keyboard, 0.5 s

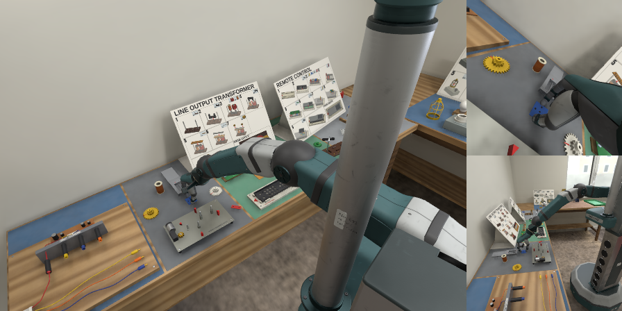R -212 766 746, -10 99 -7, -59 0 81, 12, tips 15 28 124, 16 66 125, 6 43 74. Base. Camera 785, -4 61 79, 100 6 0

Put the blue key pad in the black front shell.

> d1 x12 thumb 0 3 -1 index 0 -3 -1 middle 0 0 -3
